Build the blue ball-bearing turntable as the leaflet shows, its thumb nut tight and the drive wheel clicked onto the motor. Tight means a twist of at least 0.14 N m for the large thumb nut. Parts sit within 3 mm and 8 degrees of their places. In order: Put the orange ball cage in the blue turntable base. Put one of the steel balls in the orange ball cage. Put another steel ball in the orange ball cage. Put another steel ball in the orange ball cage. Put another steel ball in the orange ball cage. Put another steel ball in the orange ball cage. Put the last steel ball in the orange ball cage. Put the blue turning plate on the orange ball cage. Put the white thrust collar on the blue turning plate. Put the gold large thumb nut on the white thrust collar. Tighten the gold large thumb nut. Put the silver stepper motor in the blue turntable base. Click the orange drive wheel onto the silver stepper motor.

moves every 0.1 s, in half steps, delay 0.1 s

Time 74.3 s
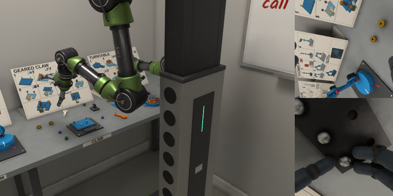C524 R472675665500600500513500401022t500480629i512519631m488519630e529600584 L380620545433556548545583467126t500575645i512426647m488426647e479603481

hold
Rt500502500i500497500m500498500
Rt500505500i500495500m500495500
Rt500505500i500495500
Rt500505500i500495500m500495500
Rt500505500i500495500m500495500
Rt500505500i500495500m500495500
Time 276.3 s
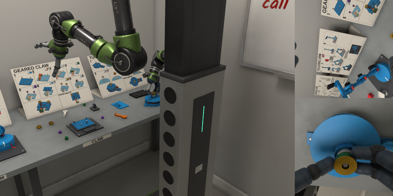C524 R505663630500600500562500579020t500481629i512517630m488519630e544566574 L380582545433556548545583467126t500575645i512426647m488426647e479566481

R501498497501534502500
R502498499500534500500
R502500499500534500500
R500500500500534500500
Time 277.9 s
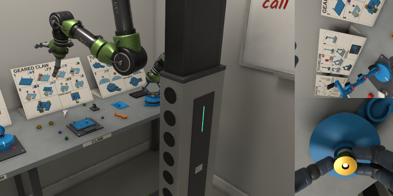C524 R505664631500600499599499484020t500481629i512518630m488518629e550568559 L380582545433556548545583467126t500575645i512426647m488426647e479566481

R502498499503556501500
R500498500503538501500
R502500499500532500500
R502500499500530500500
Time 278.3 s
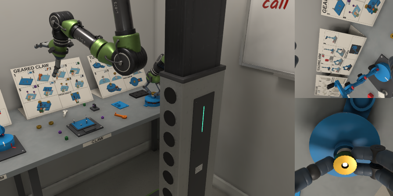C524 R505664631500600500589500455020t500481629i512518630m488517629e552567554 L380582545433556548545583467126t500575645i512426647m488426647e479566481

R502500499500528500500t500504498m500497499
R501500497500524500500
R501498497500520500500
R501498497500518500500
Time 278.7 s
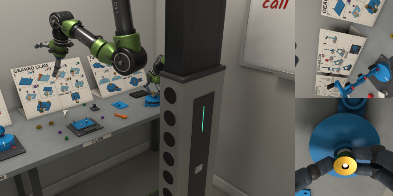C524 R505664631500600500580500440020t500481629i512518630m488518629e553567553 L380582545433556548545583467126t500575645i512426647m488426647e479566481

R501498497502516499500
R502500499502516499500
R500498500502514499500
R500498500500510500500
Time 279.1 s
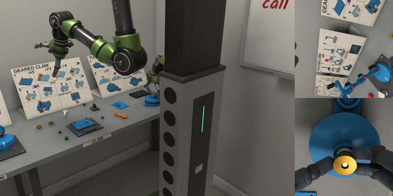C524 R505664631500600500573500432020t500481629i512518630m488517629e554567552 L380582545433556548545583467126t500575645i512426647m488426647e479566481

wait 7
R500498500
hold
hold
Rt500502499i500499500m500498500
Rt500499500i500499500m500499500
Rt500498500i500501500m500501500
Rt500497500i500503500m500503500
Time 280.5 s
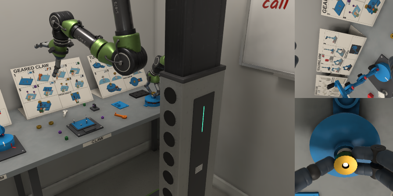C524 R505663631500600500571500430021t500480629i512519631m488518630e554567552 L380582545433556548545583467126t500575645i512426647m488426647e479566481

Rt500496500i500504500m500504500
hold
Ri500503500
Rt500498500m500501500
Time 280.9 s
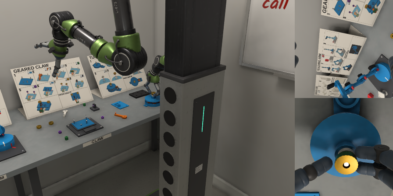C524 R504663631500600500571500430029t500476629i512523631m488522630e554567552 L380582545433556548545583467126t500575645i512426647m488426647e479566481

R501500497500490500500m500501500
R501500497500470500500
R503500497500444500500
R502498499500416500500
R500498500501392502500
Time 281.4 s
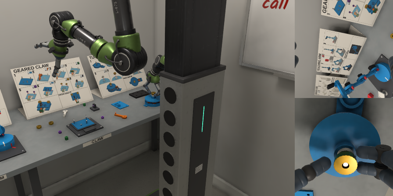C524 R505664631501600500581499441032t500475629i512524631m488523630e553567553 L380582545433556548545583467126t500575645i512426647m488426647e479566481

R498496501501376502500
R500498500501368502500
R501498497501364502500
R501500497498362501500
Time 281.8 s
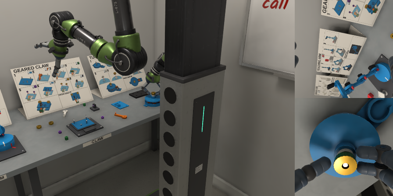C524 R505664631501600501600499503032t500475629i512524631m488523630e550568560 L380582545433556548545583467126t500575645i512426647m488426647e479566481

R503498497498362501500
R503498497497362499500
R505496496499362498500
R503496497499362498500
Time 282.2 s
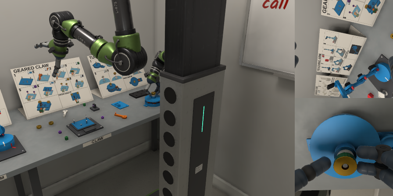C524 R505664631499600501567500574032t500475629i512524631m488523630e545567572 L380582545433556548545583467126t500575645i512426647m488426647e479566481

R503498497499362498500
R504498499499362496500
R504498499500362496500
R502498499501364497500
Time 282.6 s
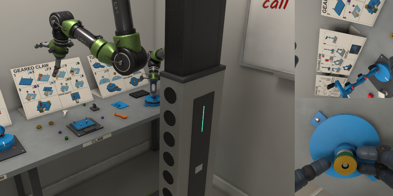C524 R505663630498600501493499600032t500475629i512524631m488523630e539565581 L380582545432556548545583467126t500575645i512426647m488426647e479566481

R502498499499364498500
R502500499499364498500
R502500499501362497500
R501500497502362499500
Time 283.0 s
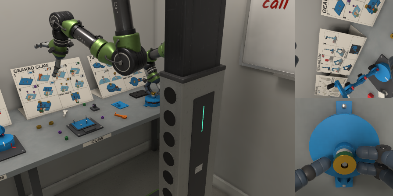C524 R505663631499600500424499565032t500475629i512524631m488523630e535564580 L380582545433556548545583467126t500575645i512426647m488426647e479566481

R501498497502362499500
R502496499502364499500
R503498501502364499500
R500498500502364499500
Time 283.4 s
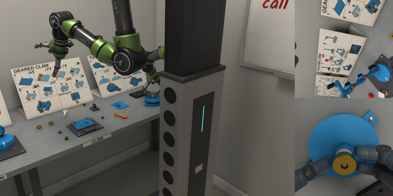C524 R506663631499600500401499490032t500475629i512524631m488523630e539566572 L380582545433556548545583467126t500575645i512426647m488426647e479566481

R500500500502362499500
R500498500502362499500
R502498499503362501500
R502498499503368501500
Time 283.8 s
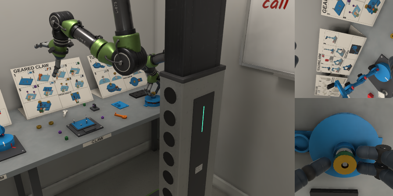C524 R505663631500600499438499421032t500475629i512524631m488523630e547568562 L380582545433556548545583467126t500575645i512426647m488426647e479566481

R501500497501376504500
R499498498501392504500
R497498499501410504500
R498496501503436503500
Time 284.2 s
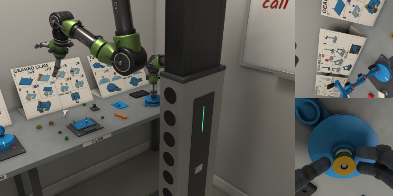C524 R505664631501600498508498400032t500475629i512524631m488523630e554567554 L380582545433556548545583467126t500575645i512426647m488426647e479566481

R500498500503464503500
hold
hold
hold
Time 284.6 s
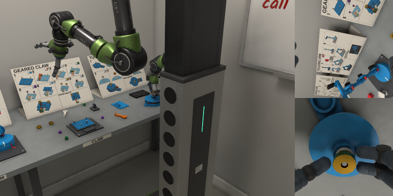C524 R505663631500600500536500407032t500475629i512524631m488523630e555567552 L380582545433556548545583467126t500575645i512426647m488426647e479566481

R502500499500500500500
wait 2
Rt500503500i500496499m500497500
R500498500t500505500i500494499m500496500
Ri500495500m500496501
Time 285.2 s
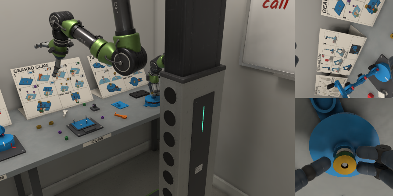C524 R505663631500600500536500407032t500475629i512524631m488523630e555567552 L380582545433556548545583467126t500575645i512426647m488426647e479566481

Rt500505500i500495500m500496500
Rt500505500i500498500m500495500
Rt500499500i500501500m500495500
Rt500501499i500498499m500499500
